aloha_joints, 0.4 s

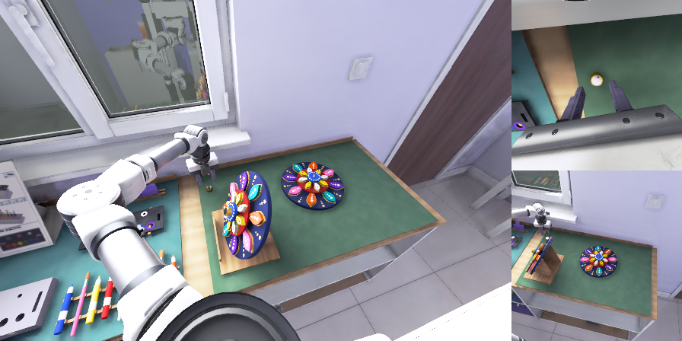R joints -38 90 102 78 88 78 132, 840 -8 821, 1 0 -100, 13 -99 0, 45. Torso joints 644. Base. Camera 248 -26 1438, 67 -22 -71, -31 -95 0
[-0.657, 1.574, 1.787, 1.367, 1.530, 1.353, 2.302, 0.41, 0.644, 0.000, 0.000, 0.000]

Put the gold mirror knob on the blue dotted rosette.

[-0.655, 1.571, 1.790, 1.362, 1.531, 1.352, 2.300, 0.41, 0.644, 0.000, 0.000, 0.000]
